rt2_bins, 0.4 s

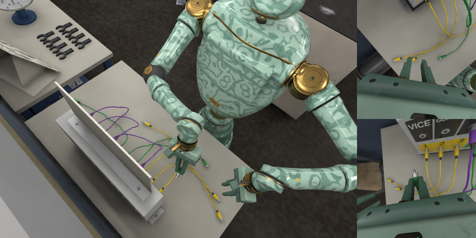R 492 108 187, 37 25 -89, 20 -96 -19, 13. L 420 276 166, 27 -32 -91, -76 -65 1, 24. Base. Camera 715 209 982, -41 -28 -87, -69 72 9

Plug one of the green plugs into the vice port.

0 173 124 120 130 129 96 254 128 128 128 128 128 128 199 128 128 128
